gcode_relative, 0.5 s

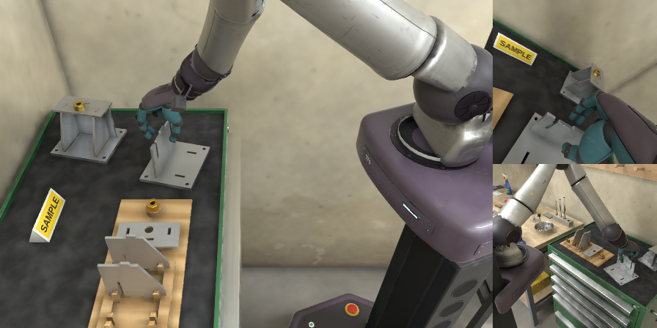R 444 -367 88, 5 -4 -100, 79 -61 6, 38, tips 15 20 124, 23 72 125, 6 73 125, -10 41 60, -21 39 55. Base. Camera 540 406 720, -26 -68 -69, -94 35 0

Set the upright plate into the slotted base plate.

G91 G1 X-0.7 Y0.3 Z9.3 A0.0 B0.0 C0.0 S37.5
M100 (thumb) -0.4 1.4 0.7
M100 (ring) 0.1 -0.7 3.4
M100 (little) -0.4 -0.2 1.2
